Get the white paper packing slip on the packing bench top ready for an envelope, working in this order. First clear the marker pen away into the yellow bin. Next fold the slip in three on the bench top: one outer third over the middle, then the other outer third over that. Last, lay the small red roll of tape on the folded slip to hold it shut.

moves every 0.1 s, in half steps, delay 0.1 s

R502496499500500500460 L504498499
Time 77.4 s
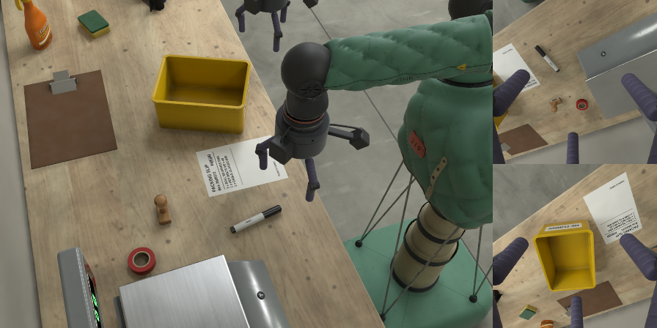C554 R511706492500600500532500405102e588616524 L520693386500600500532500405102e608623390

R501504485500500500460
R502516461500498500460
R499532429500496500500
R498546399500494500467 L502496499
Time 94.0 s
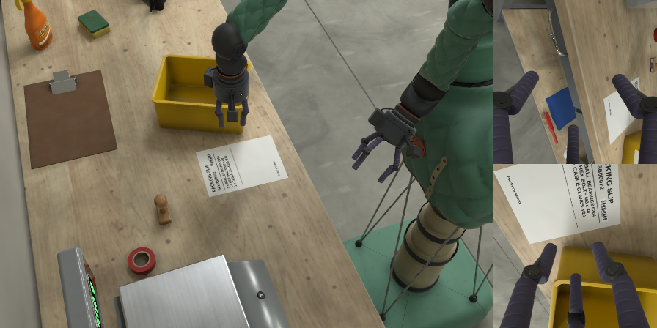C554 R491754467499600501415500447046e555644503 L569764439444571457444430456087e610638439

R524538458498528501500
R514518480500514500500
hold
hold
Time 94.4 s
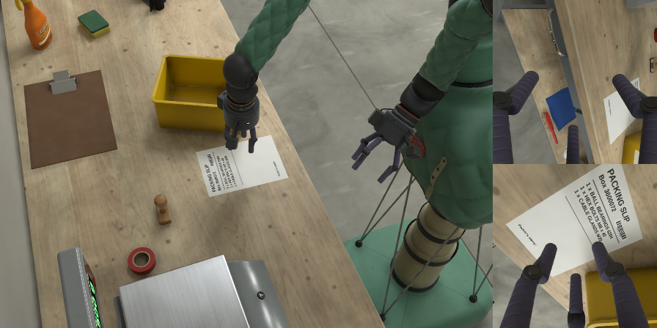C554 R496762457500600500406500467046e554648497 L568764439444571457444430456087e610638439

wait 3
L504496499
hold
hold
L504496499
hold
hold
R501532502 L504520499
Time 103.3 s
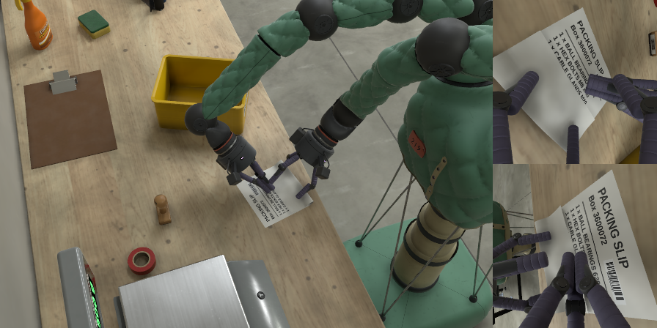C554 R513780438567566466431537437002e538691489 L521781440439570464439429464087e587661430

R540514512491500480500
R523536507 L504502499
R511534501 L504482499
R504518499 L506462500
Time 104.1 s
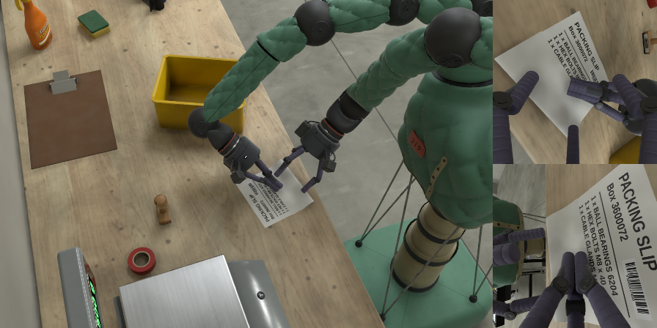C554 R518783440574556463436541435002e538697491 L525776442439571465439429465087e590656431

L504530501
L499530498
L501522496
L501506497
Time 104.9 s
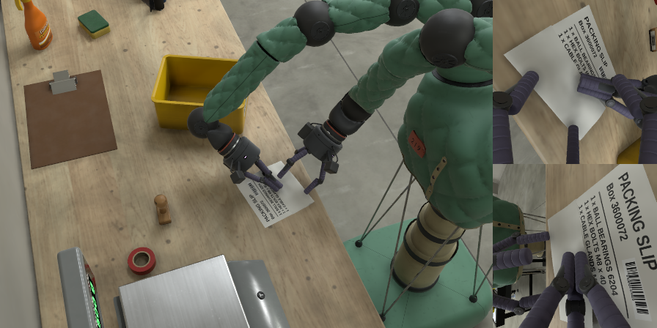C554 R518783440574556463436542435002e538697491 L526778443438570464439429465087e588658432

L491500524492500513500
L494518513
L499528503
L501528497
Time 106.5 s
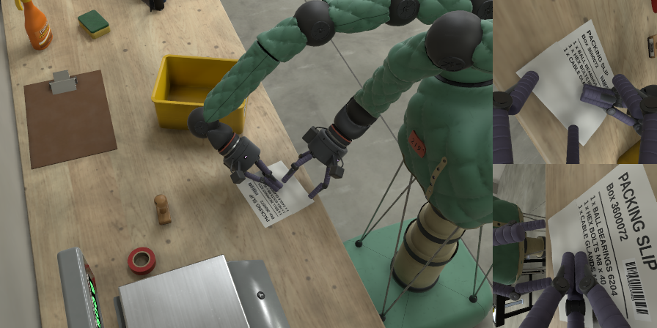C554 R518783440574556463436541435002e538697491 L529779438439570464439429465087e590656429

L502518499
L504504499
L506482500
L510456503
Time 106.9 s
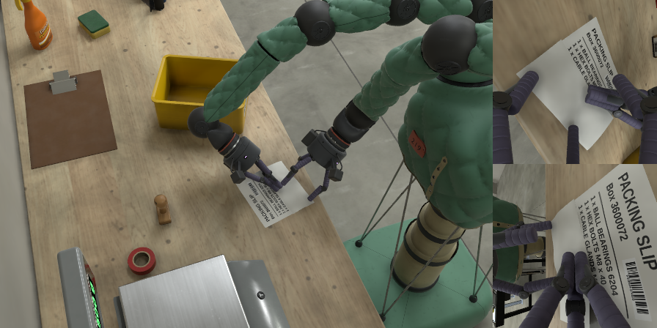C554 R518783440574557463436541435002e538697491 L529781438438570464439429465087e589659429

L523442513
R504500499501500504500 L539446523
R506472500503500509500 L546460524
R509442501507500515500 L541470522
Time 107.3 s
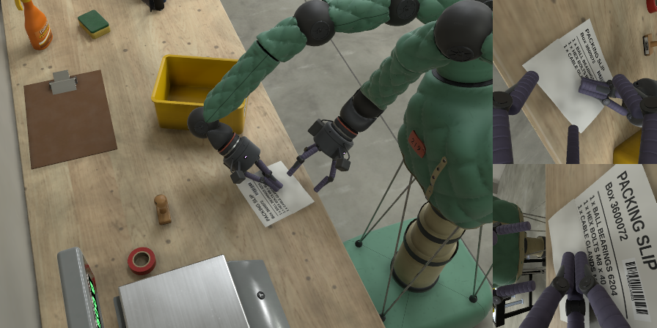C554 R518783440574557463436541436002e538697491 L533773441439570464439429465087e593652430

R511418502508500518500 L528478514
R511418502508500518500
R510444503506500513500
R504470501
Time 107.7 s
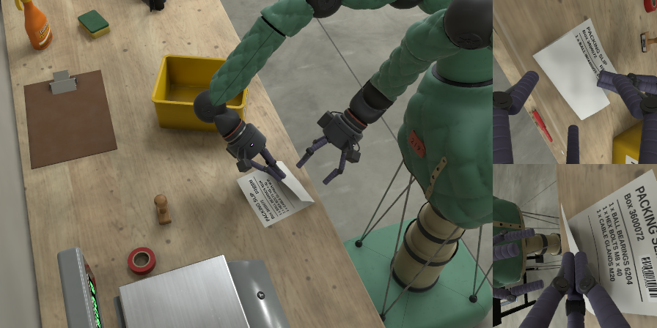C554 R519772441567566466431537438002e540679493 L538769443439570464439429465087e596648433

hold
hold
hold
R504496499490482520534 L534496495500496500500
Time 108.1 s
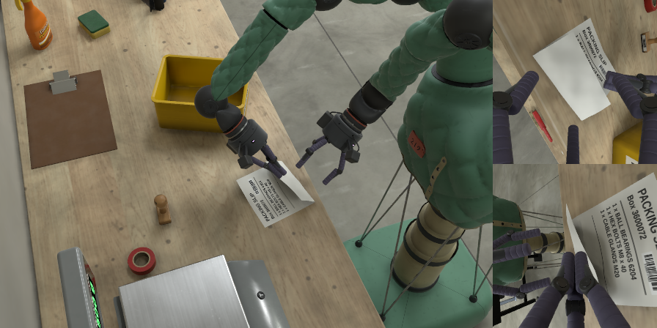C554 R519770441566567466431537438002e541675494 L537770443439570464439429465087e596648433

R505494496478462541500 L568498488500490500500
R507492496471438563500 L604506482500486500500
R509492495470422574500 L619520479500484500500
R505492496473410577500 L618546479500484500500e507526533
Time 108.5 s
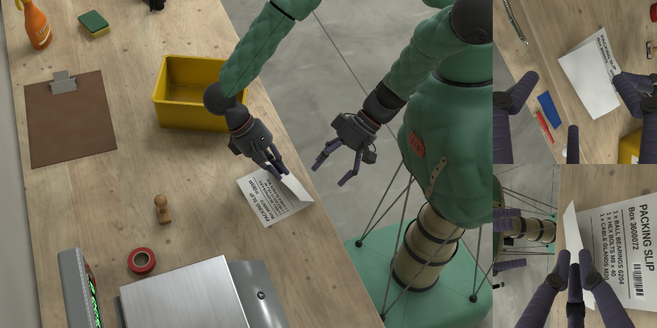C554 R520770440555579472442512419020e543668493 L549770441441571461441429461087e599647434

R503490495479404575500 L605566479500486500500e493548536
R503490495486398570500 L581568483500488500500
R503490495493396566500 L559556488500492500500
R505490496499392559500 L533532493
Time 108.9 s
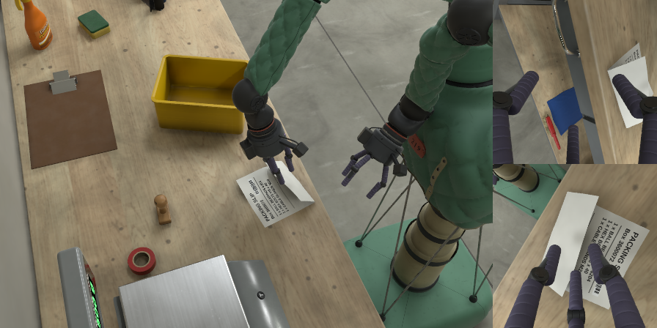C554 R520769440528595487498487401036e551653491 L566781438444570456444429457087e600653440

R507490496503388552500
R510492499505384539500 L506502500
R511496501503380527500
R512498504503378514500
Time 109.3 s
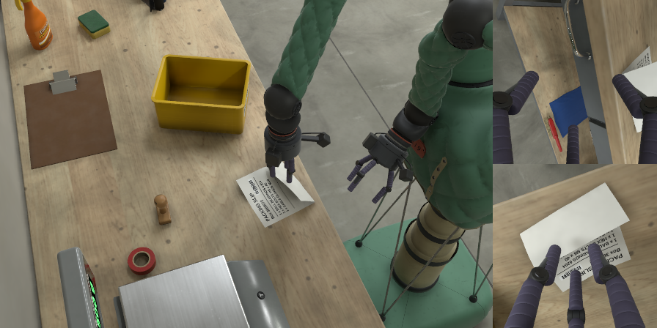C554 R521768439504600498563496423036e558645488 L569784437445570456445429456087e600657442

R513502506502376506500 L500498500
R513502508501376502500
R513502508500380500500
R513500506500400500500
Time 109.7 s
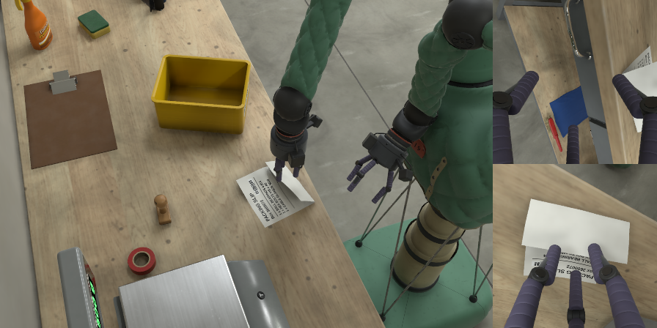C554 R523768440500600500599500486036e559643487 L568784437445571456445429456087e600657442

R511500502500426500500
R507500502500458500500
R504498501500480500500
hold
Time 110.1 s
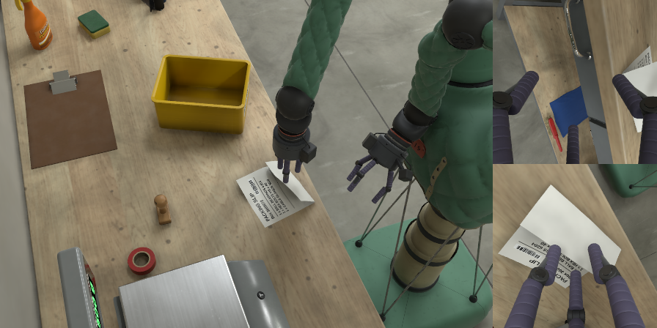C554 R524769441500600499596500528036e559642488 L568784437445571456445429456087e600657442

hold
hold
R509510501501502502500 L502522499
R515526501503504501500 L499544498
R511538501 L501542497
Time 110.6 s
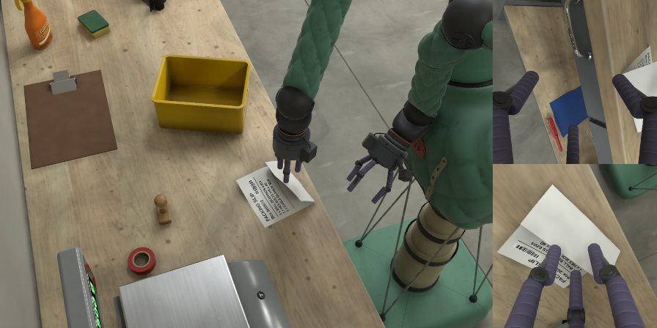C554 R524769441500600499596500529036e559642488 L568785437445570456445429456087e600657442

R501542496 L501522497
R496542495
R499544496
R499542498
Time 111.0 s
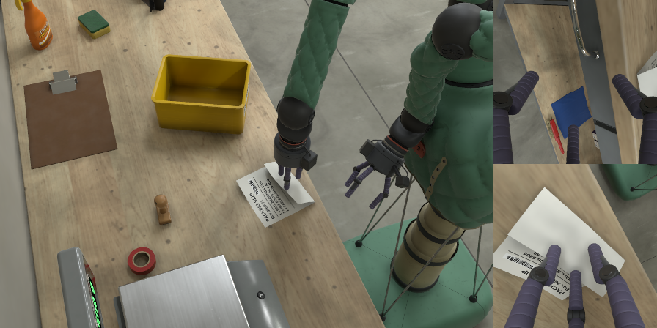C554 R525777441500600501596500528036e557647485 L568791437445571456445429456087e597663443

R502538499
R501524497
R504512499498504501500
R502502499498524501500
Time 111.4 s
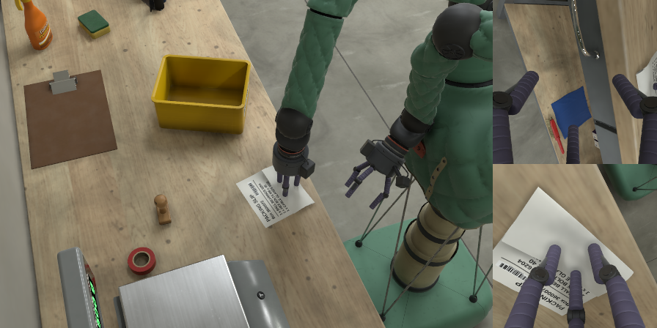C554 R524784441500600501596500528036e554652484 L568791437445571456445429456087e597663443

R503498501500548500500e493502498
R500498500500574500500
R500500500500594500500
R502500499500606500500
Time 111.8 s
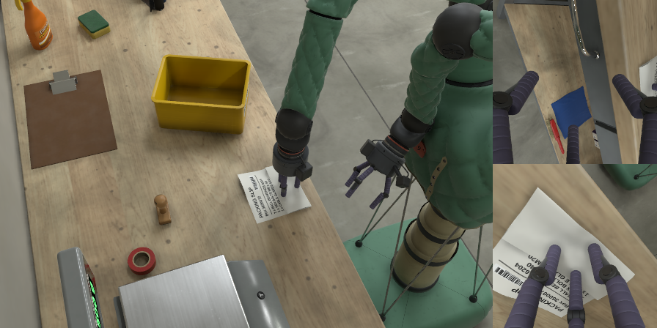C554 R524784441500600500600500505036e554653484 L568791437445571456445429456087e597663443

R503498501500612500500
R502498499500612500500
R500498500500612500500
R500498500500612500500
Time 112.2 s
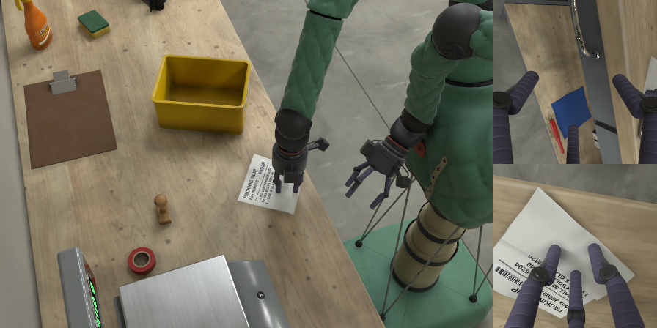C554 R524784441500600500582500443036e555653484 L568791437445571456445429456087e597663443

R502498499500612500500
R502498499501612502500
R502498499501612502500
R500498500499612503500
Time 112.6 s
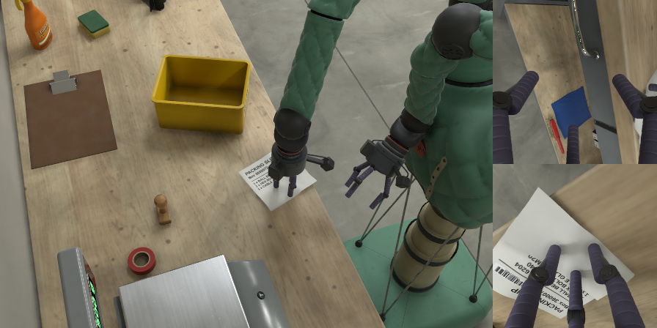C554 R524784441500600500529500404036e556654484 L568791437445571456445429456087e597663443

R500500500498612501500
R500500500498612501500
R500498500500612500500
R502498499500612500500
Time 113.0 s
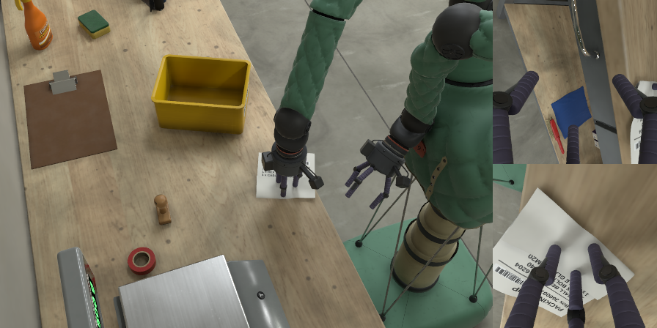C554 R523784441500600500463500407036e557655485 L568791437445571456445429456087e597663443

R502498499500608500500
R501498497500594500500
R500498500500576500500
R502498499501556502500e494502496
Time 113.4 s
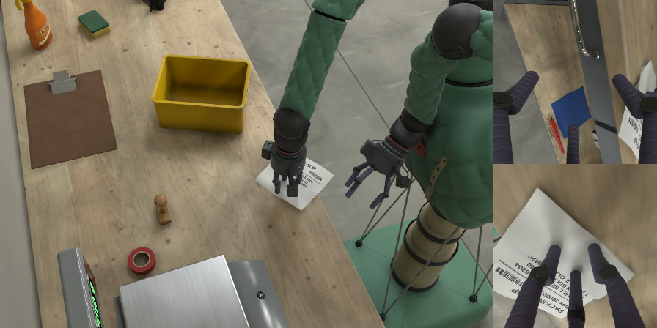C554 R523784441500600500415500448036e558656485 L568791437445571456445429456087e597663443

R502498499501540502500
R502498499500522500500
R502494499
R502472499500502500500
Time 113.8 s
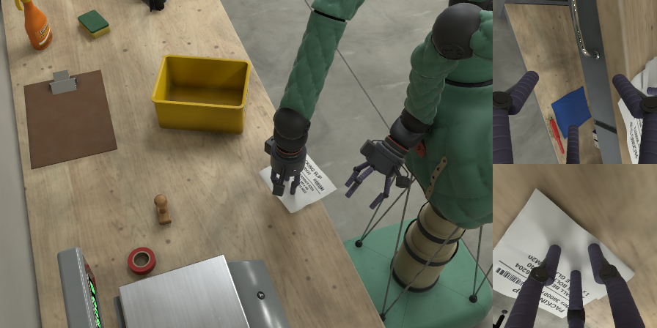C554 R523784441500600500404500473036e558656485 L568791437445571456445429456087e597663443

R502444499
R502426499
R504428499
R504452499
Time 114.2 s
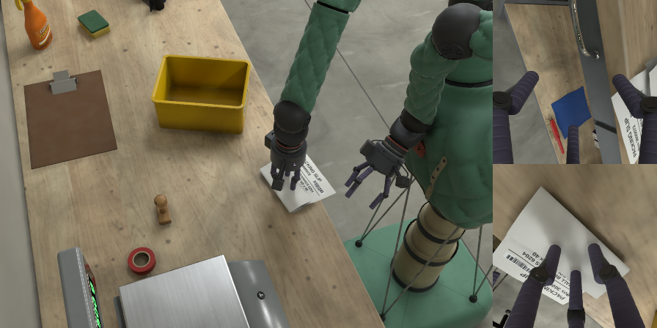C554 R523777441500600500403500474036e560651486 L568791437445571456445429456087e597663443

R502474499
hold
hold
hold
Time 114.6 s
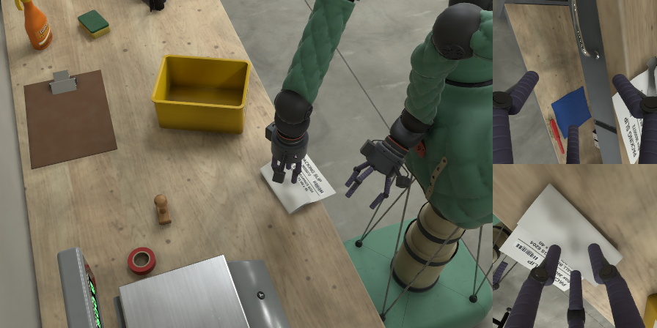C554 R523771441500600500403500474036e562647488 L568791437445571456445429456087e597663443

R497500499489492480464 L479496518500506500500
R490502497478482459500 L455496536500510500500
R482504496465474440500 L428496556500514500500
R479504494455470431500 L416498564502516499500
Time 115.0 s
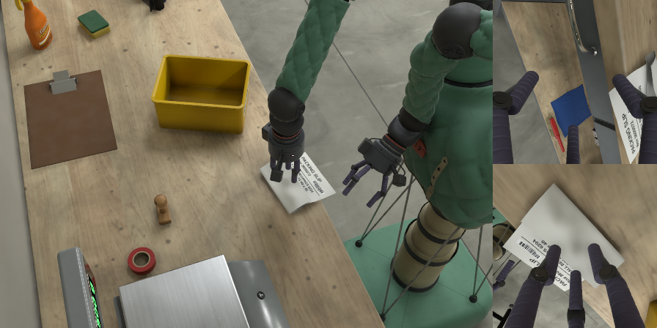C554 R523771441509599496405508470036e559649489 L565790439443570457444429458087e597663444

R480504492449472431500 L411496562502516499500
R482504491446474434500 L415494550500516500500
R485512492450478439500 L423494535501514502500
R492536496455486443500 L434494510
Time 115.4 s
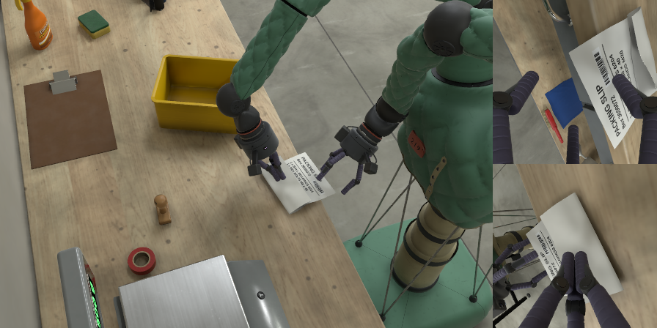C554 R518773440549584475420532450002e546666492 L550790450440571462440429463087e594664446

R502556499467492452500 L446486491
R507560502481496468500 L470464485
R509546501 L484442491
R507524502497500497500 L491430492500500500500
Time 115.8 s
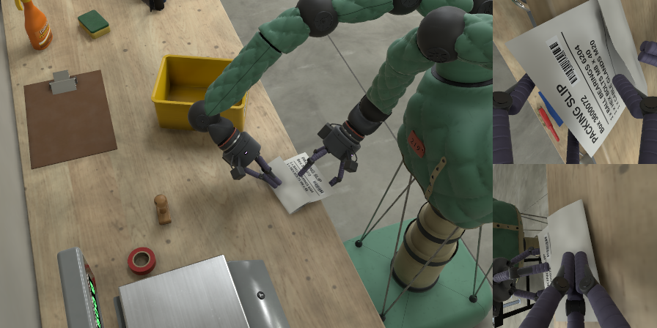C554 R517781440572559463434541436002e539694491 L540789451439571465439429465087e591664443

R506508500 L485430488
L475436481
L463440477
L459444474
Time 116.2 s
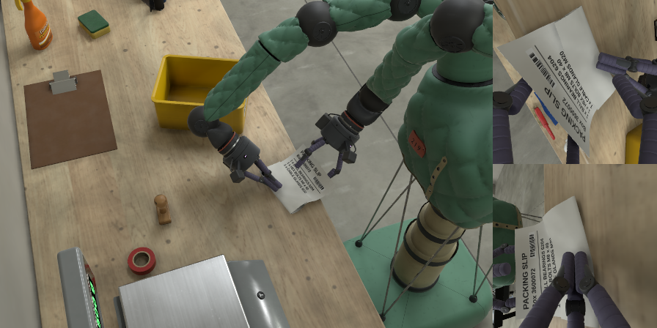C554 R517783440573557462435540436002e539698491 L537777449438571465439429465087e594655439

L456446470
L452452470
L449464467
L449488467
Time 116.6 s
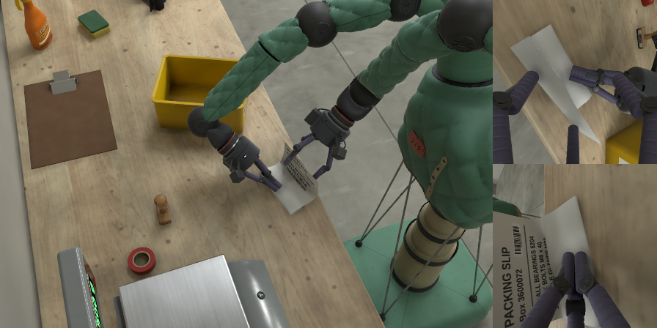C554 R517783440573557462435541436002e539698491 L529768445439571465438429465087e594649432

L454514469
L472538480
L489554491
L499558498
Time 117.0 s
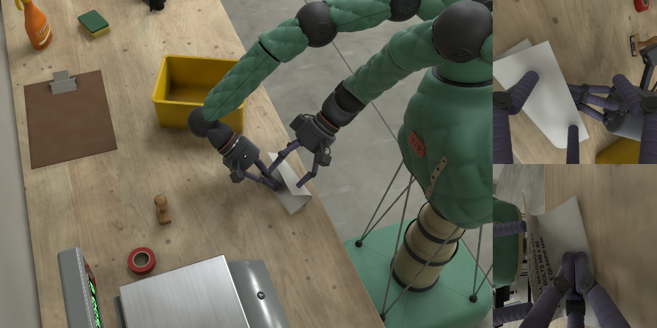C554 R517783440573557462435541436002e539698491 L520769440439571465438429465087e591652428

L504552499
L504530499
L507512502
L515500506
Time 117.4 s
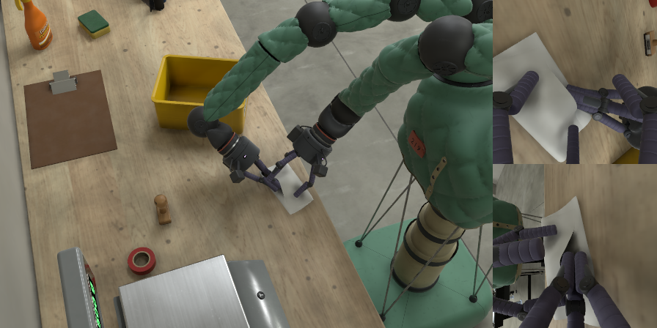C554 R517783440573557462435541436002e539698491 L520779440439571465438429465087e587660429

L523496511
L530496515
L529498516
L522510509
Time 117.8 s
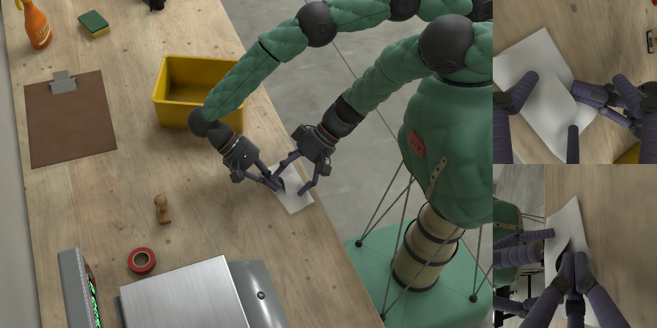C554 R517783440573557462435541436002e539698491 L523779441438571465439429465087e588659431

L512518504
hold
L504508501
hold
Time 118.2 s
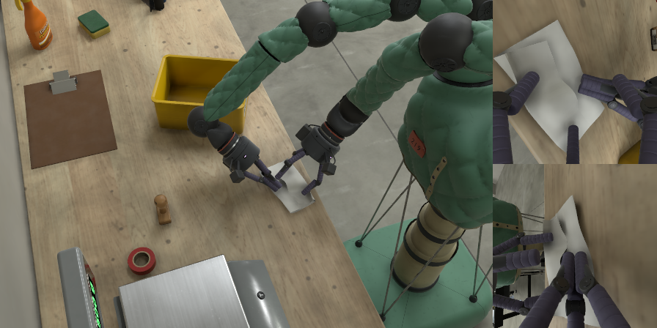C554 R517783440573557462435541436002e539698491 L525780442438570465439429465087e589660432

hold
hold
R496494495
R490486491
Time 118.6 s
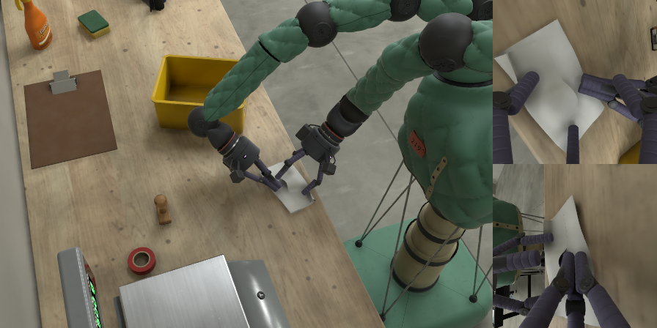C554 R517783440573557462435541436002e539698491 L525781443438570465439429465087e589660432

R487494487
R490504491
R494508494 L506500500
L506496498
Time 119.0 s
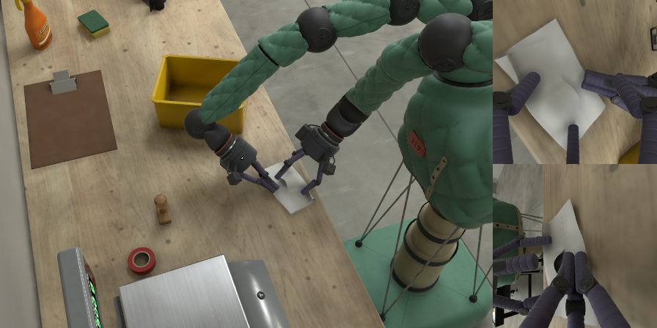C554 R515783439574557463436541436002e539700489 L525781443438570464439429465087e588660432

L499496496502498499500
L490496491502496499500
L485498488500494500500
L483498487500492500500
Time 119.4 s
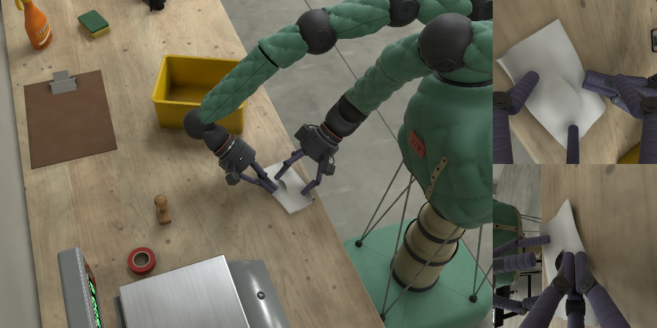C554 R515783439573557462435541436002e539702489 L524780442439571464439429464087e588660432

L482498485500492500500
L482498485501492502500
hold
hold
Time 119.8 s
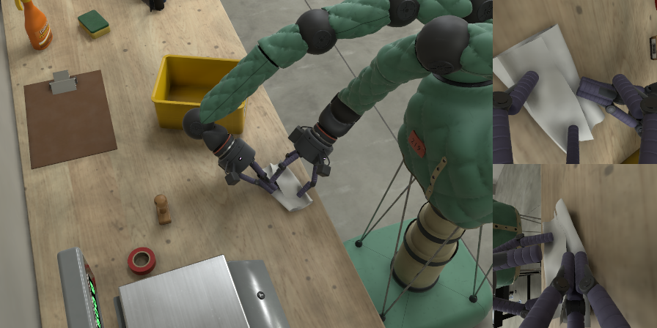C554 R514783439573557462435541436002e539702489 L521780440441571462441430461087e587661431

L499498496
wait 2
L501488497500502500500
L502478499500506500500
L502478499
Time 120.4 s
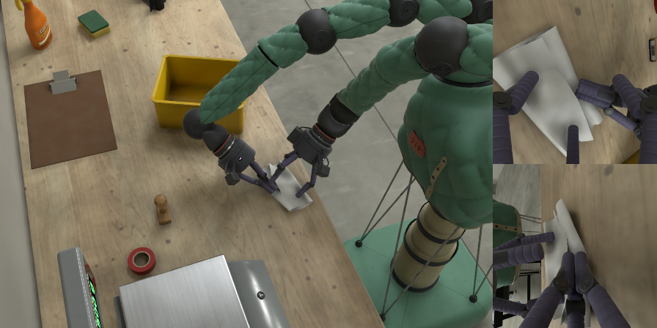C554 R514783439573557462435541436002e539702489 L521780440441571461441430461087e587661431

L504486501
hold
hold
hold
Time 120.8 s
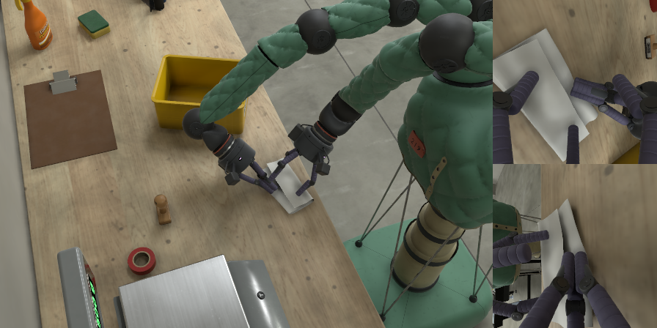C554 R514783439573557462435541436002e539701489 L521778440440571463440430462087e588659430

R504484499
R504470499
R504466499
hold
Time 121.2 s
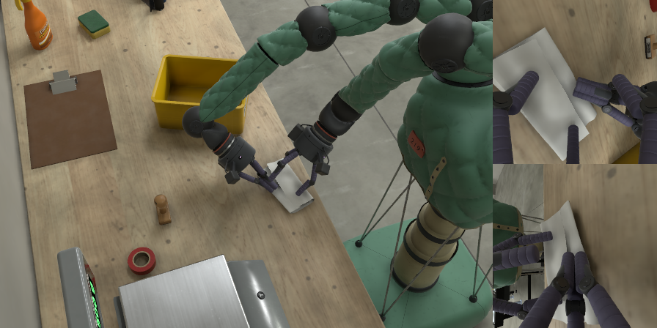C554 R514781438573557462435540436002e539699489 L521778440440571463440429462087e588659430

hold
hold
hold
R499516498
R497530497 L501492497501502497500
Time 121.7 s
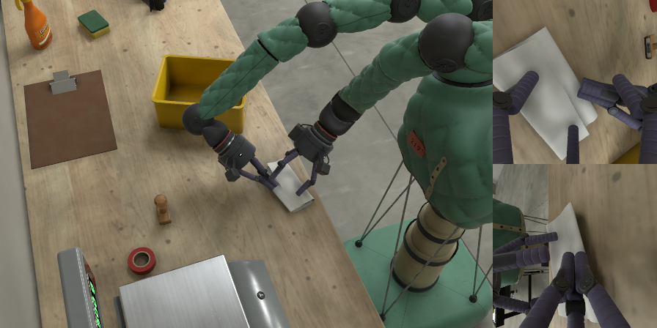C554 R514780438573557463435541436002e539697490 L521778440440571463440429462087e588659430

R499530496 L503474495511504482500
L501456491522506465500
L496448489529506454500
L492458488532504451500
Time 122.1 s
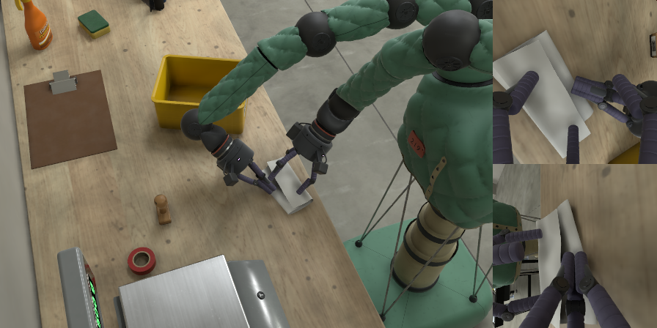C554 R513784438573557463435541436002e539703488 L521775439446578467433437460087e589654427

L489470491526502459500e472464455
hold
hold
hold
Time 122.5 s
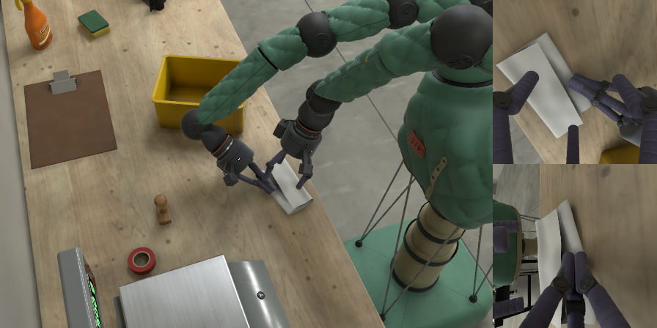C554 R513784438573557463435541436002e539703488 L519769438467592481420461454087e586645419

hold
hold
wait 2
L503498497
hold
